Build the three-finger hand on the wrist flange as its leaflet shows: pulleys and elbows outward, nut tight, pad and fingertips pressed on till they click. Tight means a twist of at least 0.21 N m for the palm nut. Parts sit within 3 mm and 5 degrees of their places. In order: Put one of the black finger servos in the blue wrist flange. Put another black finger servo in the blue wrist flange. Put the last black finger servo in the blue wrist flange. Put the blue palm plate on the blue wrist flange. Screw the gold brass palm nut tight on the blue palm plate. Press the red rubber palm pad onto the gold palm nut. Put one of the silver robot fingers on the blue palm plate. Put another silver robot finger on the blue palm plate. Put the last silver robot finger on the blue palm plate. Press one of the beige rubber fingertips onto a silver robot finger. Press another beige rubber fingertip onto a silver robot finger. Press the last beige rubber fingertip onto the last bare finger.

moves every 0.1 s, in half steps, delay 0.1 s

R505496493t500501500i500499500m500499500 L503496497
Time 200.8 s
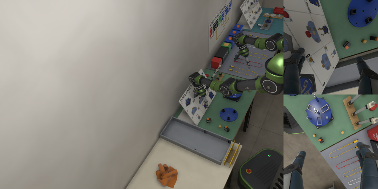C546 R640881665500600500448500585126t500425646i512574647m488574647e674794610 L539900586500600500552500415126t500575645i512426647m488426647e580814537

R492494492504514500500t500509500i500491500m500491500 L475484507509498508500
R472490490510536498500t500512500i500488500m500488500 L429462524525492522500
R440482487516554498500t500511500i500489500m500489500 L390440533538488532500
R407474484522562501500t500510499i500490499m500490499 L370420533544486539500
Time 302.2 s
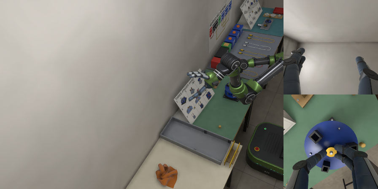C546 R617918633501600500595499531017t500482645i512517646m488516646e717844629 L511724463409487461494598483126t500575645i512426647m488426646e593793501

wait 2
Rt500511496i500493498
Rt500505498i500497499m500497499
Rt500499500i500501500m500501500
Rt500498500i500502500m500502500
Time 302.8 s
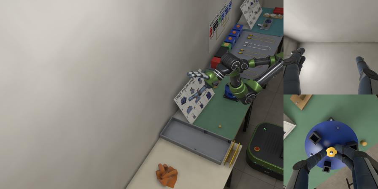C546 R617918633500600500596500528020t500481645i512518646m488517646e718844628 L511724464409488461494598483126t500575645i512426647m488426646e593793501

Rt500497500i500503500m500503500
Rt500496500i500504500m500504500
Rt500495500i500505500m500506500
Ri500503500
R503498500500498500500
R504500499501468499500i500501501
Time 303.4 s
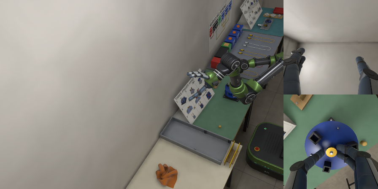C546 R617918633500600500596500528030t500475645i512523646m488523646e718844628 L511724464409488461494598483126t500575645i512426647m488426646e593793501

R504500499501426499500
R503500500501390499500
R503498500500366500500
R501498501497356500500m500502501
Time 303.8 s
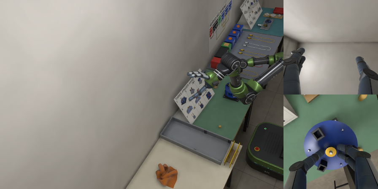C546 R617919633501600502582498557032t500475645i512524647m488523646e715844629 L511724463409487461494598483126t500575645i512426647m488426646e593793501

R503498500497350500500
R503498500497348500500
R504498499499348499500
R504498499499348496500
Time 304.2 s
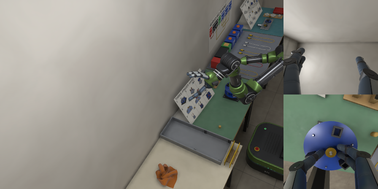C546 R617919633499600502513498599032t500475645i512524647m488524647e702840633 L511724464409488461494598483126t500575645i512426647m488426646e593793501

R504496499499350496500
R506496500499350496500
R506498500502350496500t500500501
R504498502502348496500i500502500
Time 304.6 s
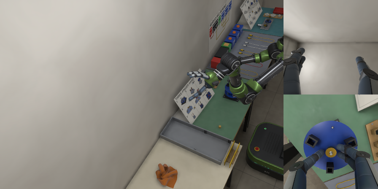C546 R617919633498600501434498575032t500475645i512523647m488525647e688834634 L511724463409487461494598483126t500575645i512426647m488426646e593793501

R504498502502348496500
R504498502503348497500
R504498502503348497500
R504498502504348499500
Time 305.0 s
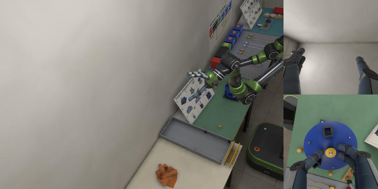C546 R617919633498600500400498499032t500475646i512525647m488523647e682831629 L511724464409488461494598483126t500575645i512426647m488426646e593793501

R505498503504348499500
R505498503504348499500
R504498504506348500500
R503498503506348500500
